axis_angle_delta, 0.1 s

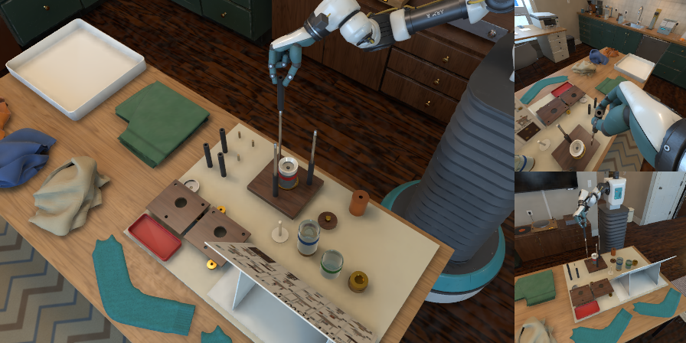R 513 -516 400, 47 15 -87, 35 -94 2, 5, tips 15 31 124, 16 58 126, 7 45 63, -10 43 57, -21 41 52. Base. Camera 1173 -17 1199, -42 -38 -83, -63 77 -3

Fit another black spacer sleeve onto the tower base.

position: 0.2 0.3 -0.5; rotation: -1.00 0.01 -0.02 1.3; gripper: 0.0; thumb: 0.1 0.8 -0.2; index: 0.1 -0.8 -0.2; middle: 0.0 0.0 0.0; ring: 0.0 0.0 0.0; little: 0.0 0.0 0.0
base: 0.0 0.0 0.0
